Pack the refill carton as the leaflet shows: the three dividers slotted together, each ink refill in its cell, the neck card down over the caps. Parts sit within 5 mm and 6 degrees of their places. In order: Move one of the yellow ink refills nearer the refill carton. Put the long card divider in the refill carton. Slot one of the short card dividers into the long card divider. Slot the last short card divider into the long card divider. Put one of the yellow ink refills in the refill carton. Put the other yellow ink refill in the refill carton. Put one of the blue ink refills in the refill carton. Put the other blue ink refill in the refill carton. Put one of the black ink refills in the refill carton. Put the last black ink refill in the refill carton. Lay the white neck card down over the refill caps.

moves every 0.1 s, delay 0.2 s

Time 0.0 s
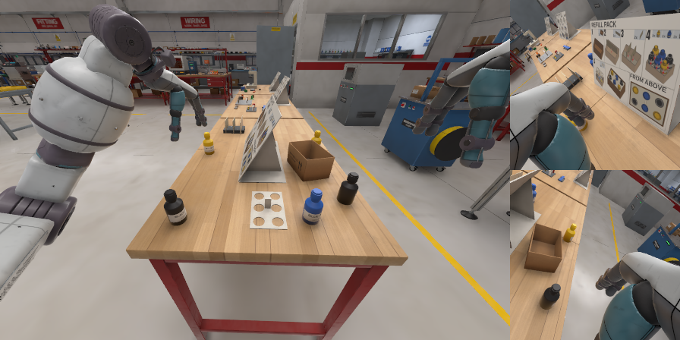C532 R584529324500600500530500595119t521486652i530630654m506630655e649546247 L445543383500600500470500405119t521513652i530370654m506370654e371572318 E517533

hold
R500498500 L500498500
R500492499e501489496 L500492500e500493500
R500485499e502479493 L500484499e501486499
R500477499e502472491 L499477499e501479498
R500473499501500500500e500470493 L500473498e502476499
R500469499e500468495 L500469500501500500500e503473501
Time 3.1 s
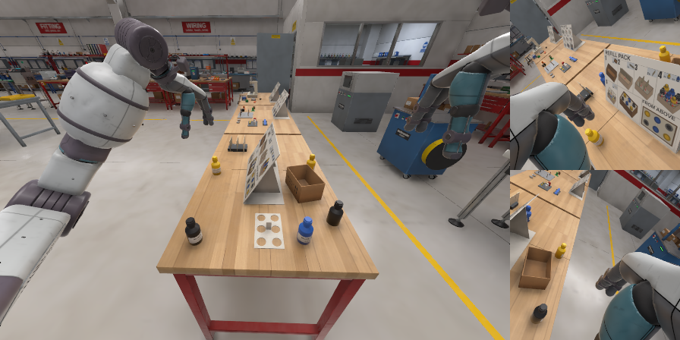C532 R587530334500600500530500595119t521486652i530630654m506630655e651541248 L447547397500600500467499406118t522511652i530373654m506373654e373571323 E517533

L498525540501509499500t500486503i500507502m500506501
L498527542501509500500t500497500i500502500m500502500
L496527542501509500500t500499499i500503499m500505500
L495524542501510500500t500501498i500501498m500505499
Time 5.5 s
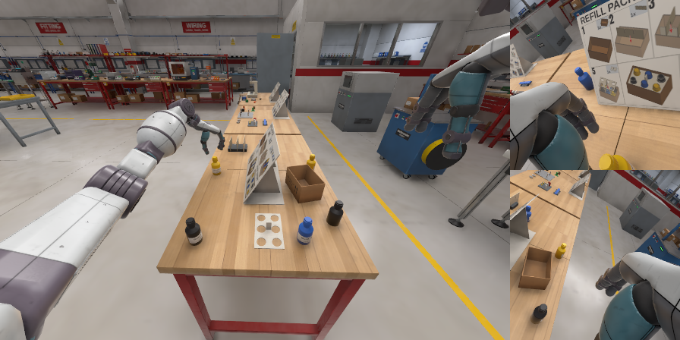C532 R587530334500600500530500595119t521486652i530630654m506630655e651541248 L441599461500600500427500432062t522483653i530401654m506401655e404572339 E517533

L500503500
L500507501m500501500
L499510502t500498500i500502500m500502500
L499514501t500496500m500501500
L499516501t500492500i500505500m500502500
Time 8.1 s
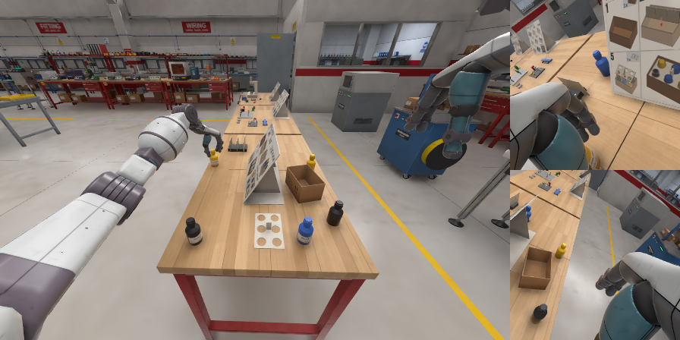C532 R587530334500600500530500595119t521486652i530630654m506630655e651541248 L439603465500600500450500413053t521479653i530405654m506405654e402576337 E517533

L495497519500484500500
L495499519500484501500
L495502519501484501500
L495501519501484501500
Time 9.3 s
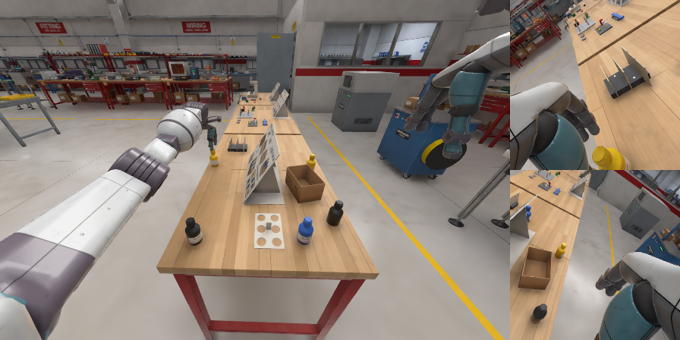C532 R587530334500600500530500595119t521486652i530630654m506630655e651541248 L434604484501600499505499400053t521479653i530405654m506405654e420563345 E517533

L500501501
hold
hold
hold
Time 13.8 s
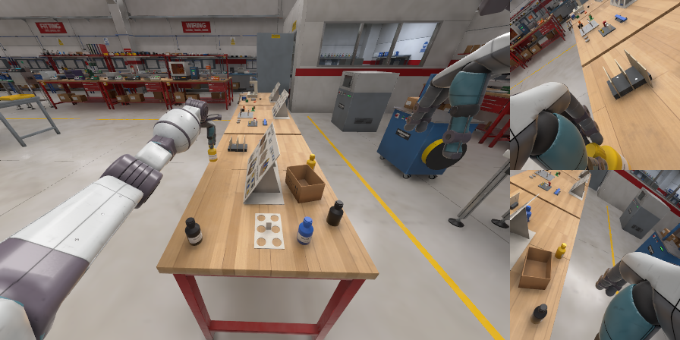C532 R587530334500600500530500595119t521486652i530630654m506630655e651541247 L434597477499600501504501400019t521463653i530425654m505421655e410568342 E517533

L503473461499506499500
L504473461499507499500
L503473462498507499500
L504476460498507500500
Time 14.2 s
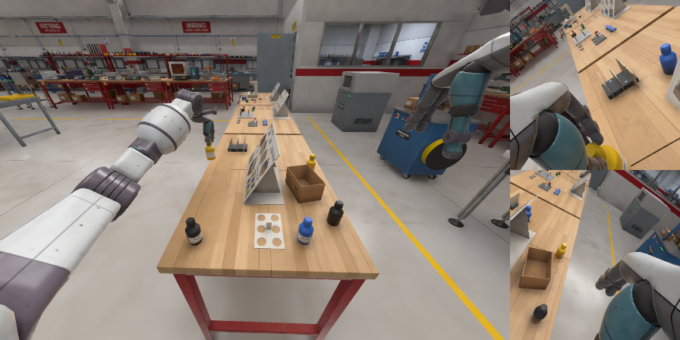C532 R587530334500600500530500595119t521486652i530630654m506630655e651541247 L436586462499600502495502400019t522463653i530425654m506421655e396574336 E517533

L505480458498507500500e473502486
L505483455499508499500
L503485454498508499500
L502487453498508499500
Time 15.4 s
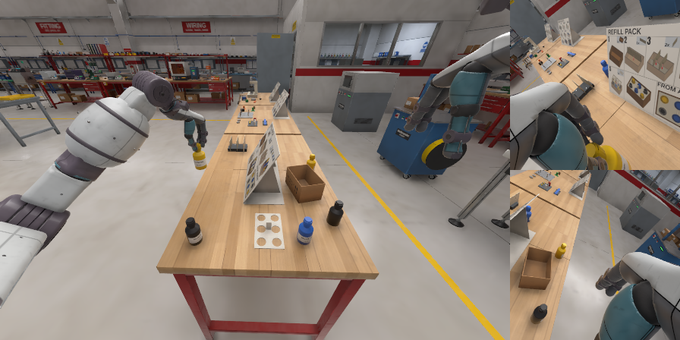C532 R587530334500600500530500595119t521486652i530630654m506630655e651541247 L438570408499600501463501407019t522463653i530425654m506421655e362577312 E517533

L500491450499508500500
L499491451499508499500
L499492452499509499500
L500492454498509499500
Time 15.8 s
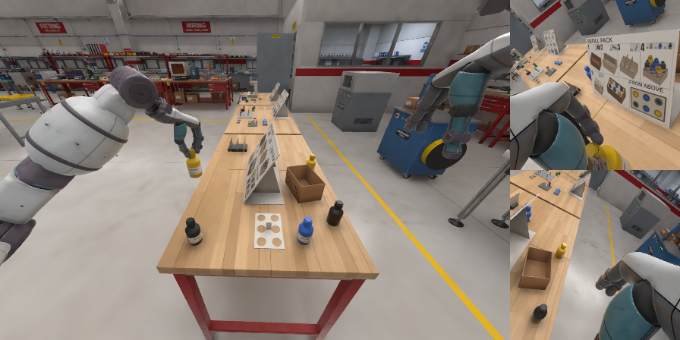C532 R587530334500600500530500595119t521486652i530630654m506630655e651541247 L438567390499600502454501411019t522463653i530425654m506421655e355575305 E517533

L501492456498508500500m501509496
L501493462498507500500
L501495468499506499500
L501497478499504499500
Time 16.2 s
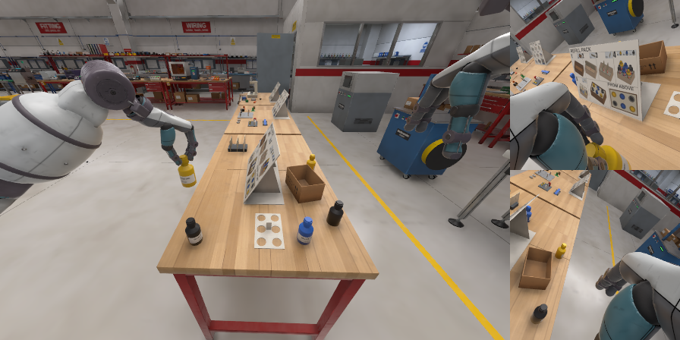C532 R587530334500600500530500595119t521486652i530630654m506630655e651541248 L438564372499600501444500417019t522463653i530425654m506421655e345570295 E517533

L500498486
L500499494499501499500
hold
hold
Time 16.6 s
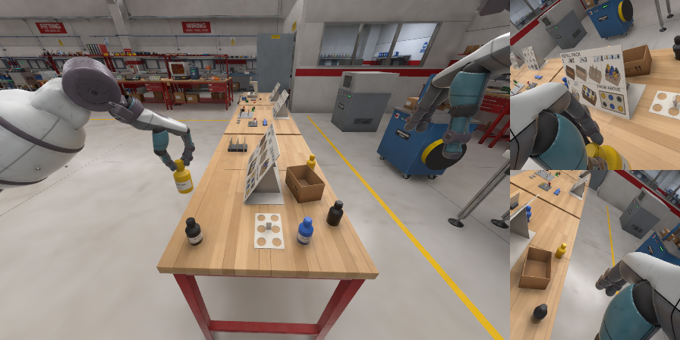C532 R587530334500600500530500595119t521486652i530630654m506630655e651541248 L439563363500600501440501420019t522463653i530425654m506421655e340566289 E517533

L500500501499500500500
hold
hold
L500499500 E492500
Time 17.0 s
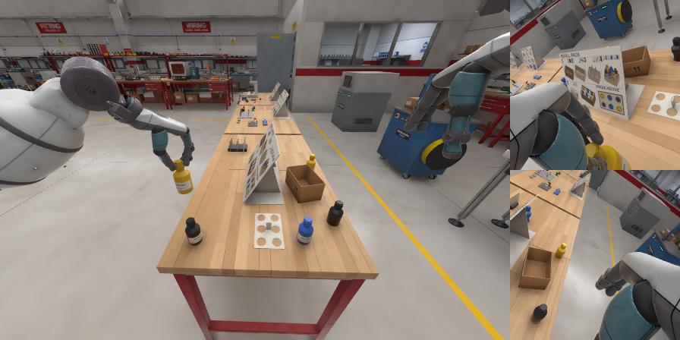C532 R587530334500600500530500595119t521486652i530630654m506630655e651541248 L439564363500600500439500420019t522463653i530425654m506421654e340566289 E517533

E470501
E436502
E401504
E374505
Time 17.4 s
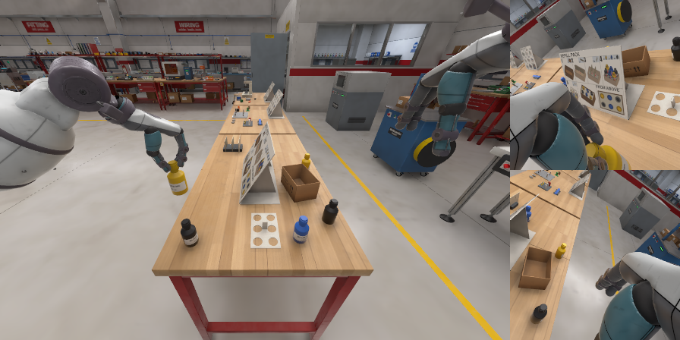C532 R577530342500600500521500598119t521486652i530630654m506630655e649541262 L427563358500600500447500415019t522463653i530425654m506421654e335566275 E512533

E361505
E365505
E385504
E419503
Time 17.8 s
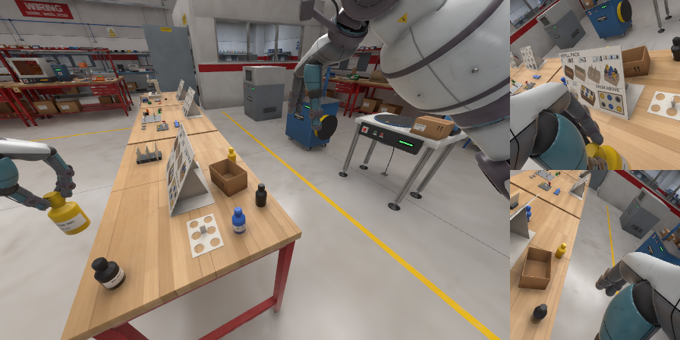C534 R509530367500600500469500595119t521486652i530630654m506630655e611540334 L371563305500600500497500400019t522463653i530425654m506421654e334566187 E482534

hold
hold
hold
hold
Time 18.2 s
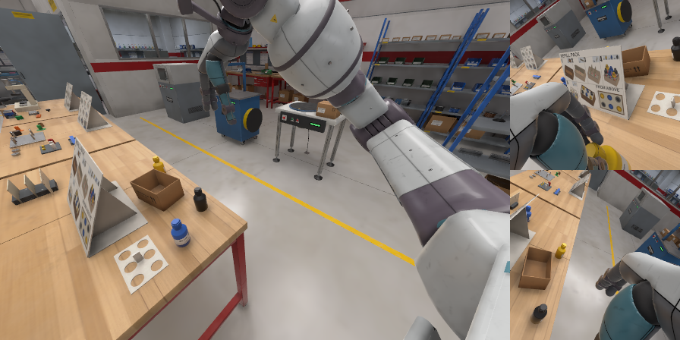C534 R470530365500600500444500583119t521486652i530630654m506630655e578540362 L355563268500600500524500403019t522463653i530425654m506421654e352566144 E466534

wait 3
B500499500
B500496500
B500491500
B500485500
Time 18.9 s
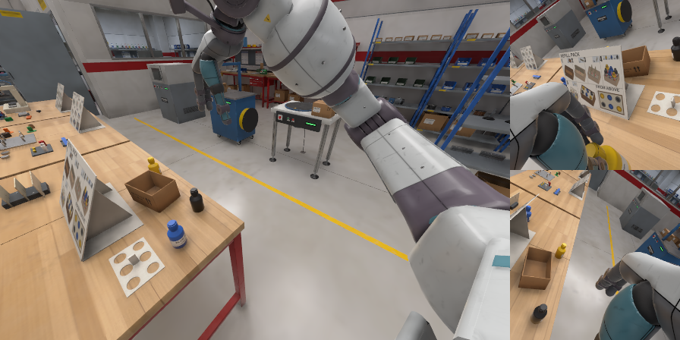C534 R470530365500600500444500583119t521486652i530630654m506630655e578540362 L355563267500600500525500403019t522463653i530425654m506421654e353566144 E466534

B500479500
B500475500
B500471500
B500468500
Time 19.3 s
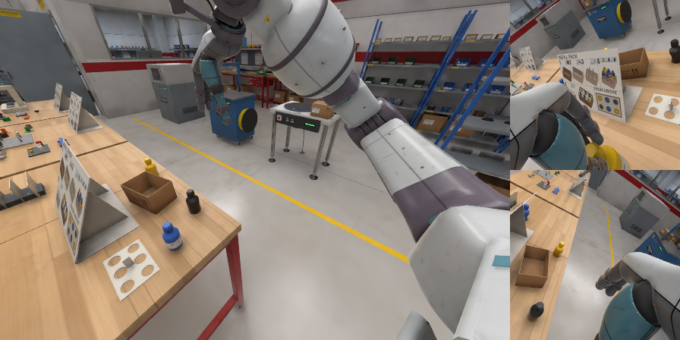C534 R470529365501600500444500583119t521486652i530630654m506630655e579540363 L355563267500600500525500403019t522463653i530425654m506421654e354566144 E466534

B500465501
B500463501
B500461501
B500460500
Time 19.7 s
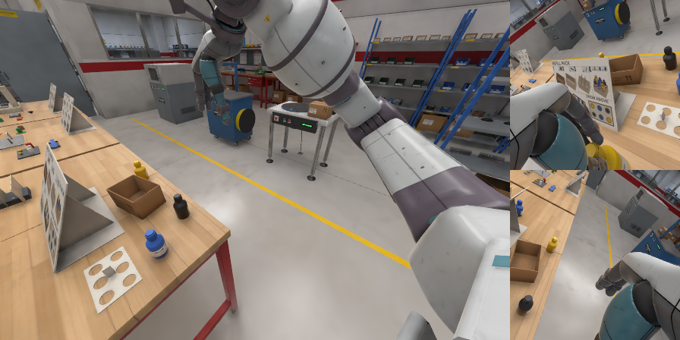C534 R470530365501600500444500583119t521486652i530630654m506630655e578540362 L355563267500600500525500403019t522463653i530425654m506421654e352566144 E466534

Lt500484496i499508498m501510496 B500460500
B500461500
B500462500
B500464500
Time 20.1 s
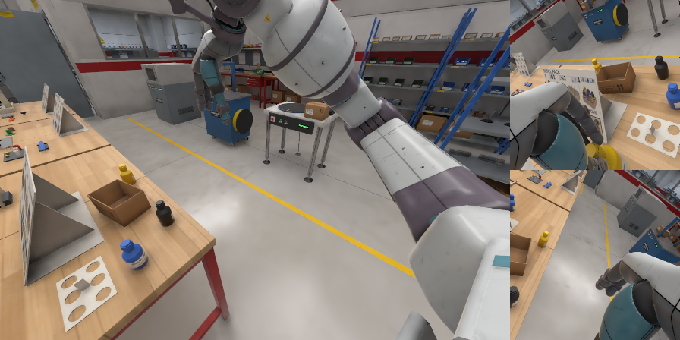C534 R470530365500600500444500583119t521486652i530630654m506630655e577540362 L355563267500600500525500403019t522463653i530425654m506421654e352566143 E466534

B500467500
B500471500
B500474500
L499500499 B500478501
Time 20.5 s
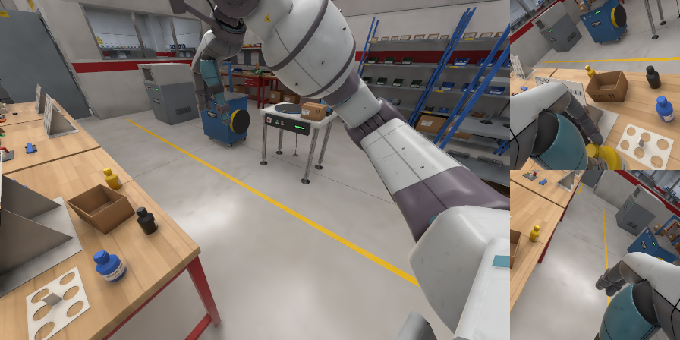C534 R470530365500600500444500583119t521486652i530630654m506630655e578540363 L355563267500600500525500403020t521464653i530425654m506421654e353566144 E466534

B500483501
B500489500
B500494500
hold
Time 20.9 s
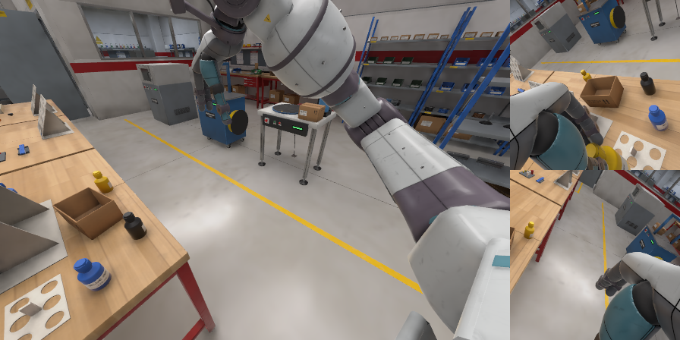C534 R470530365500600500444500583119t521486652i530630654m506630655e577540362 L355563267500600500525500403020t521464653i530425654m506421654e352566144 E466534

B500499501
B500497502
B500495504
B500494506
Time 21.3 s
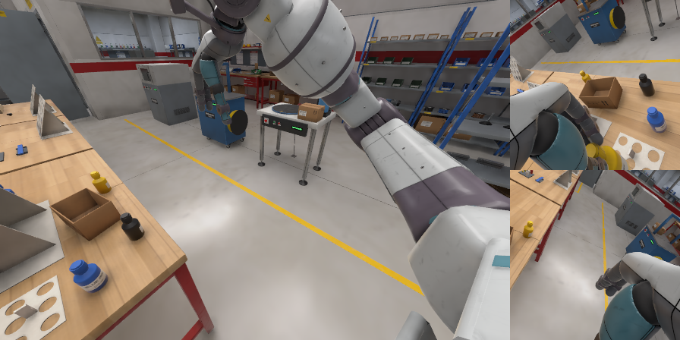C534 R470530365500600500444500583119t521486652i530630654m506630655e578540362 L355563267500600500525500403020t521464653i530425654m506421654e352566144 E466534

B500493507
B500491508
B500490509
B500489511
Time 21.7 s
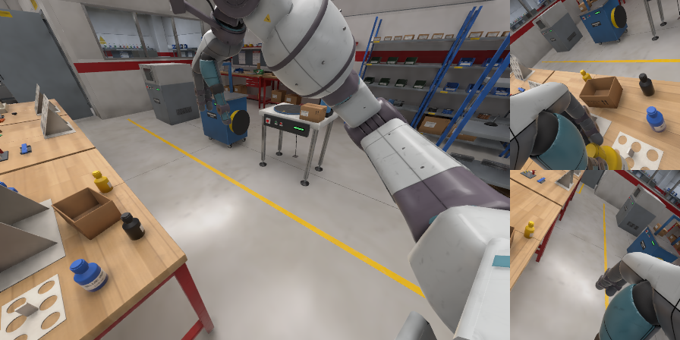C534 R470530365500600500444500583119t521486652i530630654m506630655e577540362 L355563267500600500525500403020t521464653i530425654m506421654e353566143 E466534

B500487512
B500485514
Lt502483495 B500484515
B501483516
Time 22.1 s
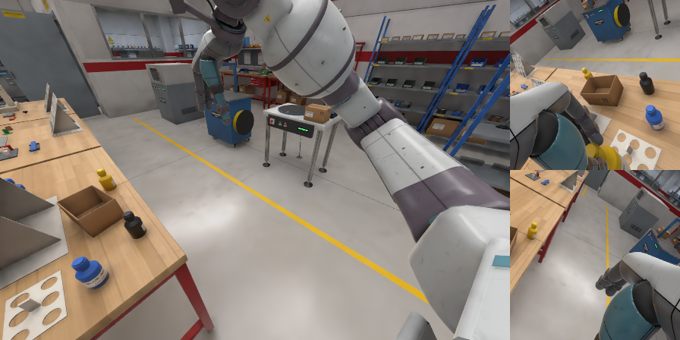C534 R470530365500600500444500583119t521486652i530630654m506630655e577540363 L355563267500600500525500403020t521464653i530425654m506421654e353566143 E466534

B501482517
B501481519
B500479521
B500478522
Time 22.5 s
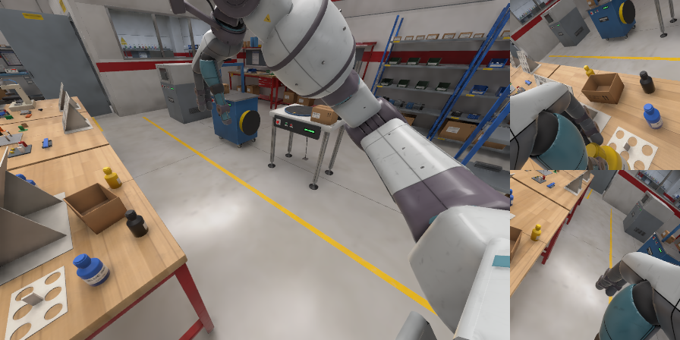C534 R470530365500600500444500583119t521486652i530630654m506630655e577540363 L355563267500600500525500403020t522463653i530425655m506422654e353566143 E466534

B500476522
B501475523
B501474525
B501473527
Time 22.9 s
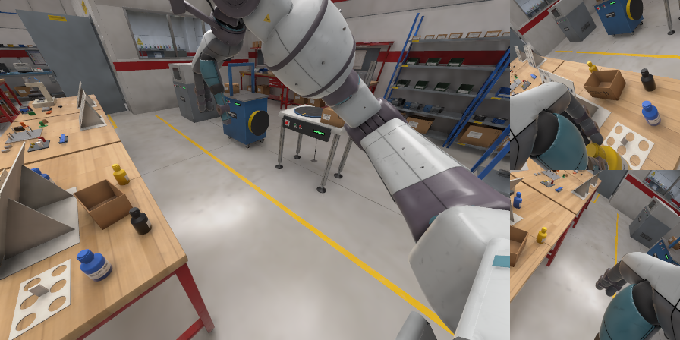C534 R470529365500600500444500583119t521486652i530630654m506630655e577540364 L355563267500600500525500403019t522463653i530425655m506422654e354566143 E466534

B500472527
B500470528
B501469529
B501468531
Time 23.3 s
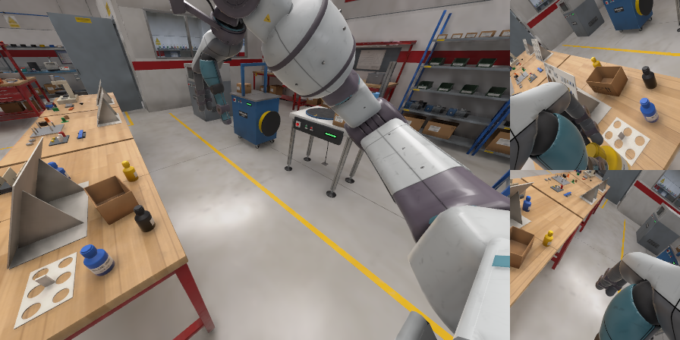C534 R470530365501600500444500583119t521486652i530630654m506630655e577540363 L355563267500600500525500403019t522463653i530425655m506422654e354566143 E466534

B501468531
B501467532
B501466533
B501464535
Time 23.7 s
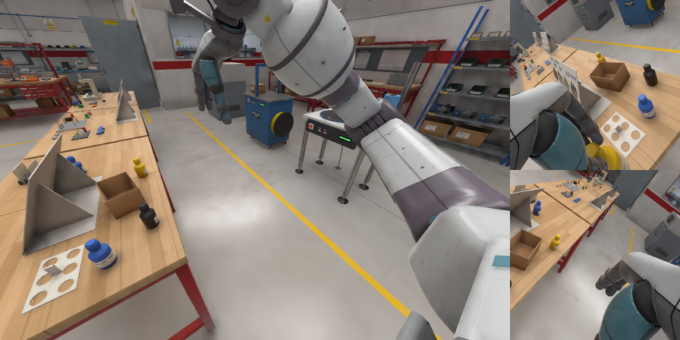C534 R470530365500600500444500583119t521486652i530630654m506630655e577540364 L355563267500600500525500403019t522463653i530425655m506422654e354566142 E466534

B501463535
B501463536
B501462536
B502461537
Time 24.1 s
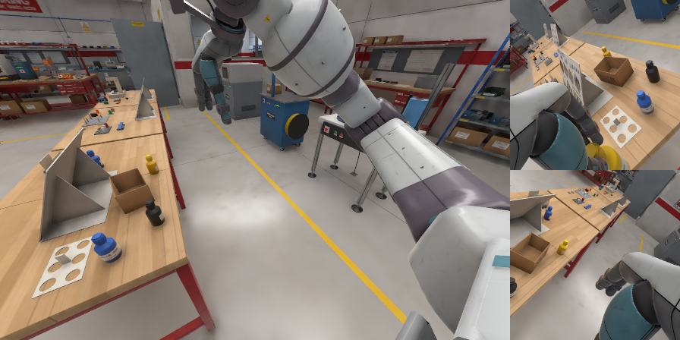C534 R470529365501600500444500583119t521486652i530630654m506630655e577540362 L355563267500600500525500403019t522463653i530425655m506422654e352566144 E466534

B502460538
B502460539
B501460539
B501459539
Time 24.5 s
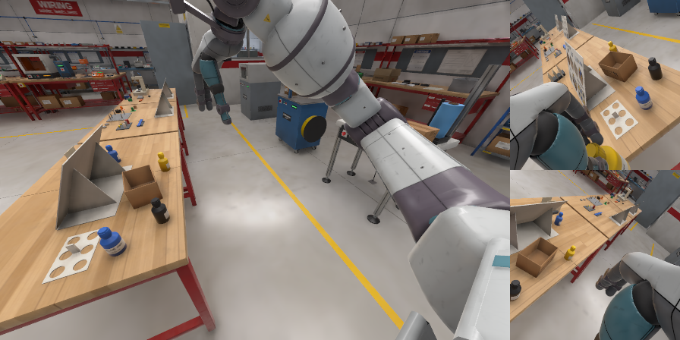C534 R470530365500600500444500583119t521486652i530630654m506630655e577540364 L355563267500600500525500403019t522463653i530425655m506422654e355566142 E466534

Lt500484495m500510495 B501458540
B502457541
B502457541
B502457542
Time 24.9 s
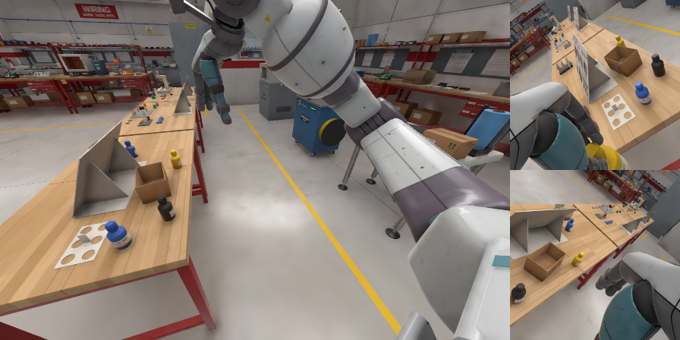C534 R470529365501600500444500583119t521486652i530630654m506630655e577540362 L355563267500600500525500403020t522463653i530425655m506422654e352566144 E466534

B501457542
B501456542
B502456542
B502456543
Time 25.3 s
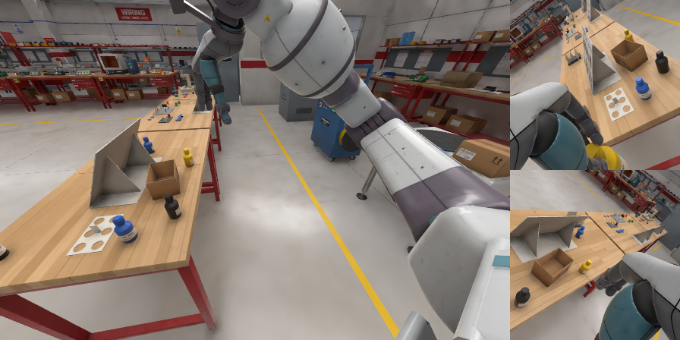C534 R470530365500600500444500583119t521486652i530630654m506630655e577540364 L355563267500600500525500403019t522464653i530425654m506422654e355566142 E466534

B502456543
B502455543
B502455543
B501455543
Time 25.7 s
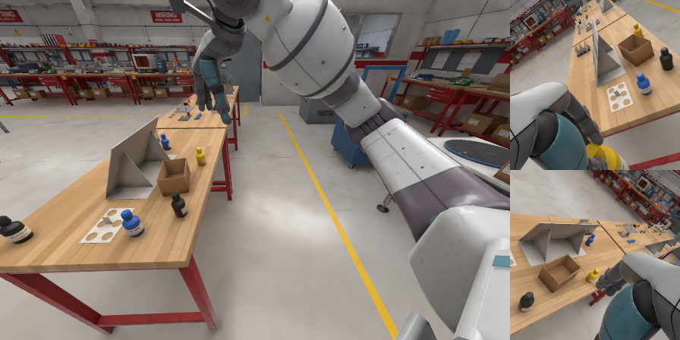C534 R470530365500600500444500583119t521486652i530630654m506630655e577540364 L355563267500600500525500403019t522464653i530425654m506422654e355566142 E466534

B501455543
B502455543
B502456542
B502456542
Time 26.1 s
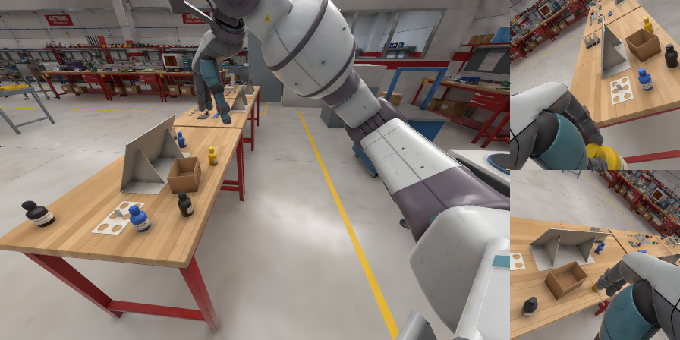C534 R470530365500600500444500583119t521486652i530630654m506630655e577540362 L355563267500600500525500403019t522464653i530425654m506422654e352566143 E466534

B502456542
B502456542
B501457542
B501457542
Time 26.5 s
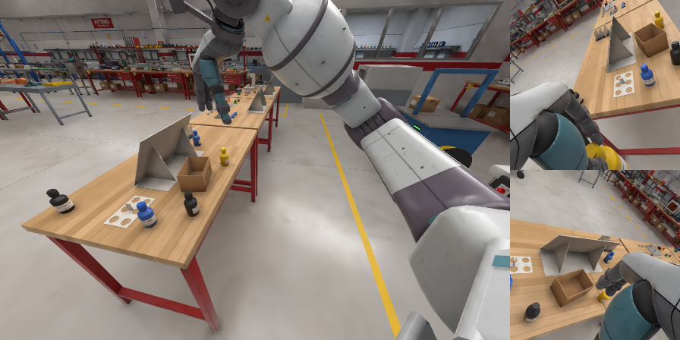C534 R470530365501600500444500583119t521486652i530630654m506630655e577540364 L355563267500600500525500403019t522464653i530425654m506422654e355566142 E466534

B501457541
B502458540
B502459540
B502459540
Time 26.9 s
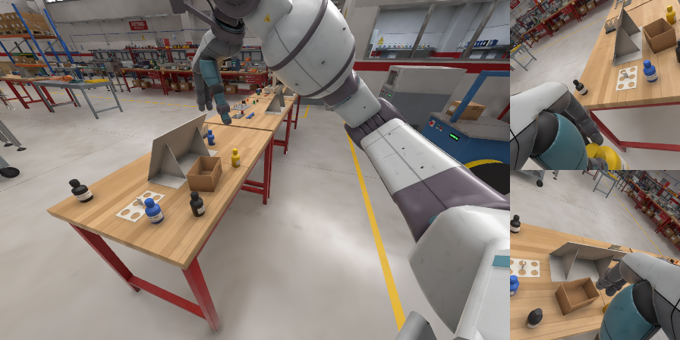C534 R470529365500600500444500583119t521486652i530630654m506630655e577540364 L355563267500600500525500403019t522464653i530425654m506422654e355566143 E466534

B501459539
B501460538
B501461537
B501462537
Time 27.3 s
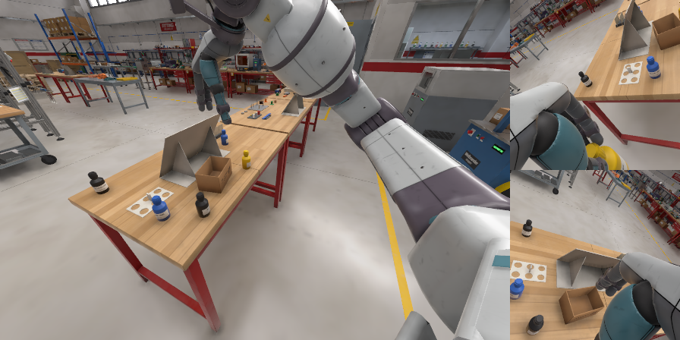C534 R470530365501600500444500583119t521486652i530630654m506630655e577540364 L355563267500600500525500403019t522464653i530425654m506422654e355566142 E466534

B501462536
B502463536
B502464535
B501465534
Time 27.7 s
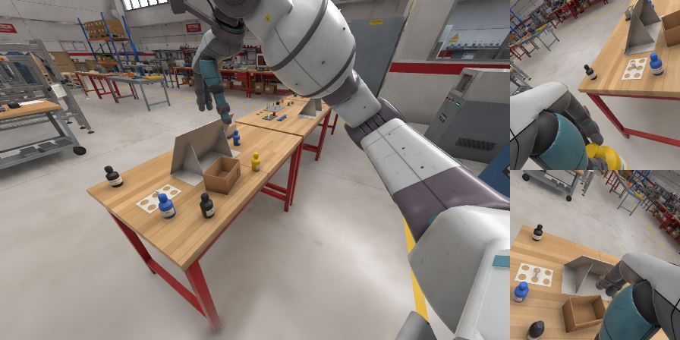C534 R470530365500600500444500583119t521486652i530630654m506630655e577540364 L355563267500600500525500403019t522464653i530425654m506422654e354566143 E466534

B500466532
B501467532
B501468531
B501468530
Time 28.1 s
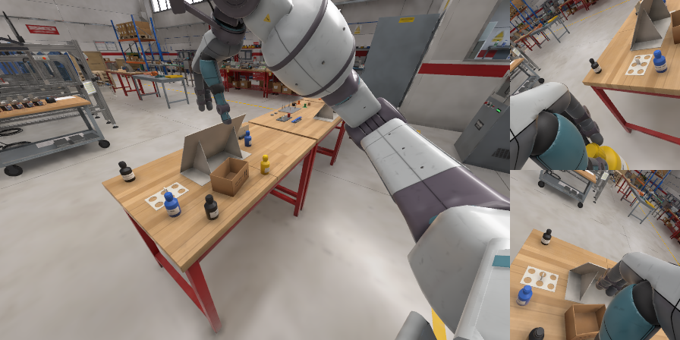C534 R470530365500600500444500583119t521486652i530630654m506630655e577540364 L355563267500600500525500403019t522464653i530425654m506422654e354566142 E466534

B501470529
B501471528
B501472527
B500473525
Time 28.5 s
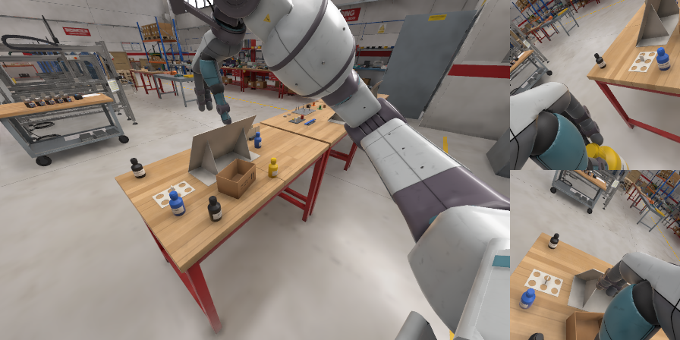C534 R470530365500600500444500583119t521486652i530630654m506630655e577540362 L355563267500600500525500403019t522464653i530425654m506422654e352566143 E466534

B500475524
B500476523
B501477522
B501478521
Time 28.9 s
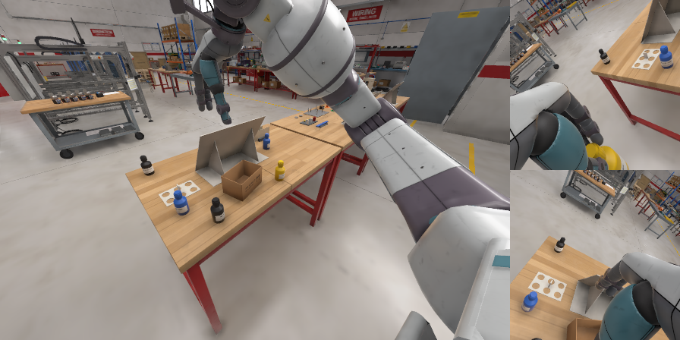C534 R470530365500600500444500583119t521486652i530630654m506630655e577540363 L355563267500600500525500403019t522464653i530425654m506422654e353566143 E466534

Lt499484496i500507498 B500479520
B500481519
B500482517
B500484516
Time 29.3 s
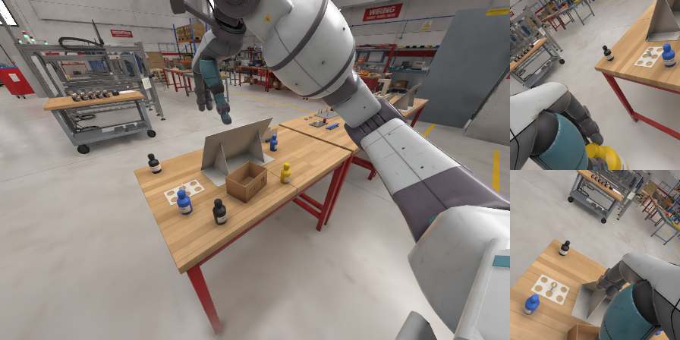C534 R470530365500600500444500583119t521486652i530630654m506630655e577540362 L355563267500600500525500403019t522464653i530425654m506422654e352566143 E466534

B500485514
B501486513
B501488512
B500489511
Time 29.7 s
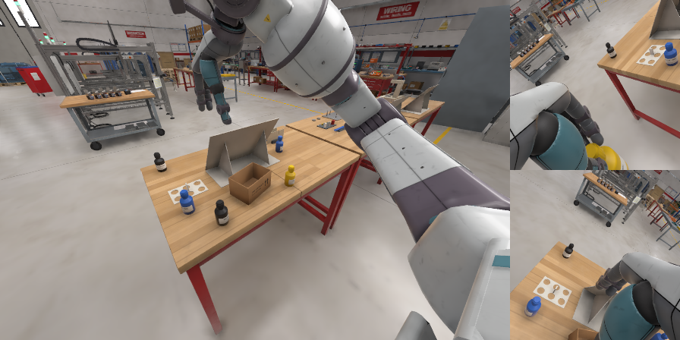C534 R470530365500600500444500583119t521486652i530630654m506630655e577540363 L355563267500600500525500403020t521464653i530426654m506422654e353566143 E466534

B500491509
B500492507
B500494506
B500495505
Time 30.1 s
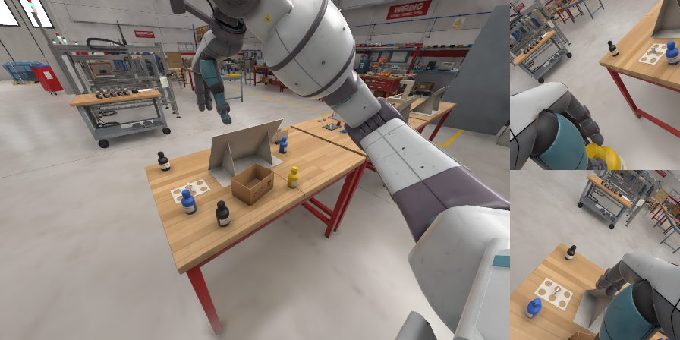C534 R470530365500600500444500583119t521486652i530630654m506630655e577540362 L355563267500600500525500403020t521464653i530426654m506422654e352566143 E466534

B500496504
hold
hold
B500498500
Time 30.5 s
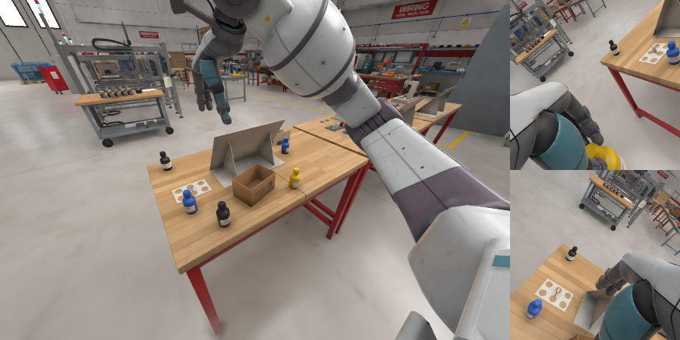C534 R470530365500600500444500583119t521486652i530630654m506630655e577540362 L355563267500600500525500403020t521464653i530426654m506422654e352566143 E466534

B501495500
B503492500
Lt501483496 B504489500
B505486500
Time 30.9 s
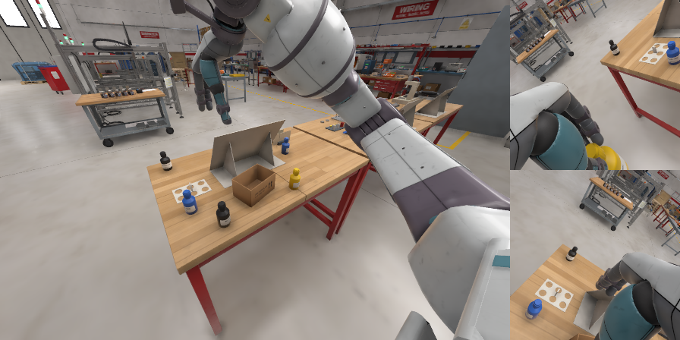C534 R470529365501600500444500583119t521486652i530630654m506630655e578540363 L355563267500600500525500403020t521464653i530426654m506422654e353566144 E466534

B505483500
B506481501
B507478501
B508475501
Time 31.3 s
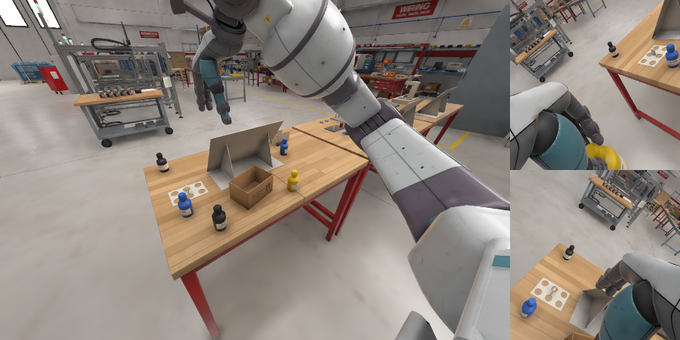C534 R470530365501600500444500583119t521486652i530630654m506630655e578540363 L355563267500600500525500403019t521464654i530426654m506422654e353566144 E466534

B509473500
B510471500
B510469500
B511466501
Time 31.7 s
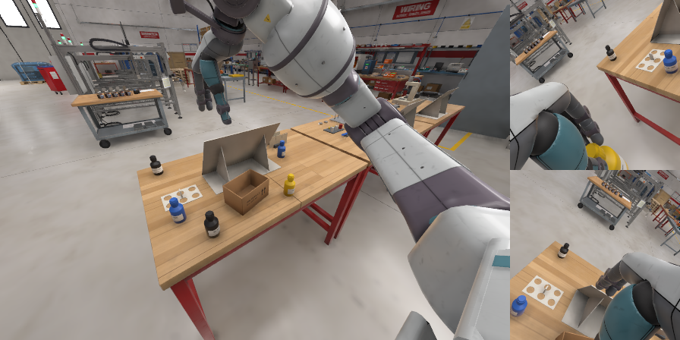C534 R470529365500600500444500583119t521486652i530630654m506630655e578540362 L355563267500600500525500403019t521464654i530426654m506422654e352566144 E466534

B511465501
B512463501
B513462501
B513460501
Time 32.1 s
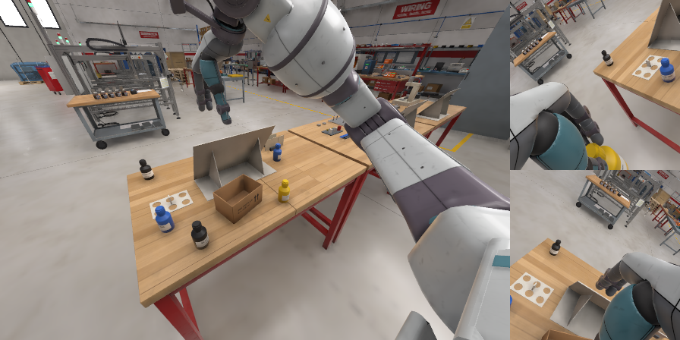C534 R470529365500600500444500583119t521486652i530630654m506630655e579540364 L355563267500600500525500403019t521464654i530426654m506422654e353566145 E466534

B513459501
B513458501
B514458501
B514458500
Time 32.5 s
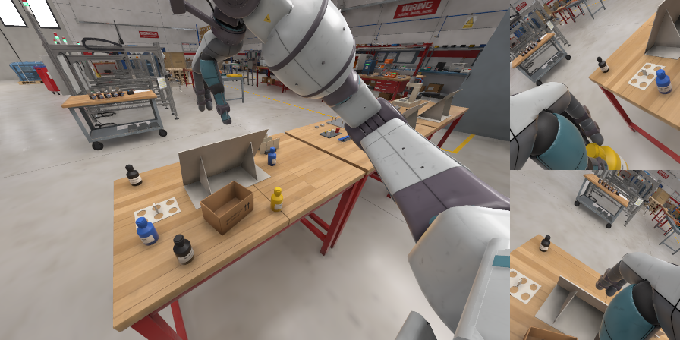C534 R470530365501600500444500583119t521486652i530630654m506630655e578540362 L355563267500600500525500403019t521464654i530426654m506422654e352566143 E466534

B514457500
B514457501
B514457501
B514458501
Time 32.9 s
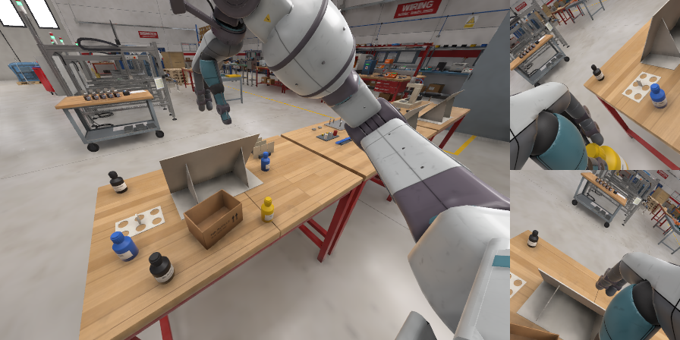C534 R470530365500600500444500583119t521486652i530630654m506630655e578540362 L355563267500600500525500403019t521464654i530426654m506422654e352566143 E466534

B514458501
B514459501
B513460501
B512461501
